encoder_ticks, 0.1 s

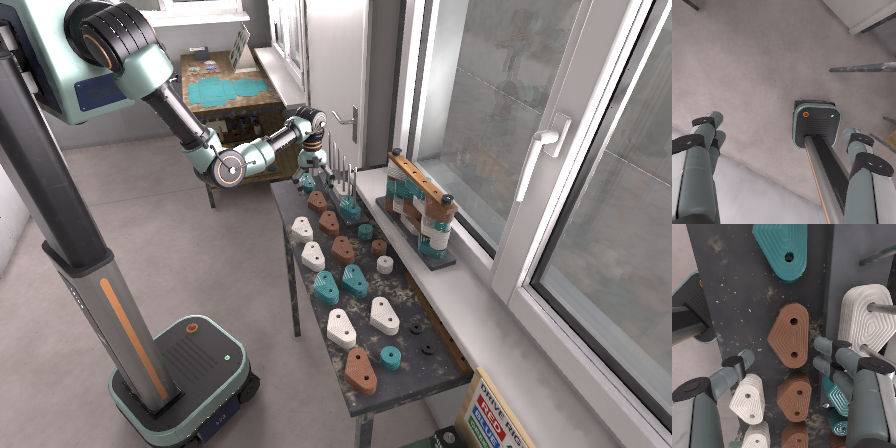R joints 14 12 83 11 -98 32, 495 -317 74, 0 0 -100, 83 -55 0, 65, tips 0 -42 145, 12 41 147, -12 41 146. L joints 5 23 112 25 -115 99, 424 327 176, 0 0 -100, 0 -100 0, 126, tips 0 75 145, 12 -74 147, -12 -74 147. Torso joints 943. Base. Camera -295 -1039 782, 61 49 -62, 62 -78 0
2211,2183,2995,2178,938,2413,65,0,-42,145,12,41,147,-12,41,146,2106,2307,3322,2336,738,3177,126,0,75,145,12,-74,147,-12,-74,147,943,0,0,2048

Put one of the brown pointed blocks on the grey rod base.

2210,2174,2955,2168,979,2407,65,0,-41,145,12,40,147,-12,40,147,2106,2308,3322,2336,738,3177,126,0,75,145,12,-74,147,-12,-74,147,943,0,0,2048
